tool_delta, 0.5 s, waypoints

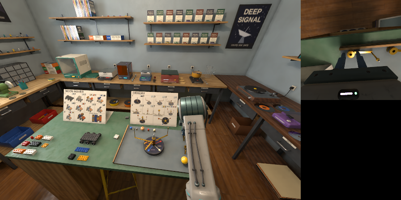R 266 684 610, 0 100 0, -13 0 -99, 33. Base. Camera 717, 0 53 85, 100 0 0

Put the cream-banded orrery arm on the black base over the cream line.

R500501504500500500467 B500500500
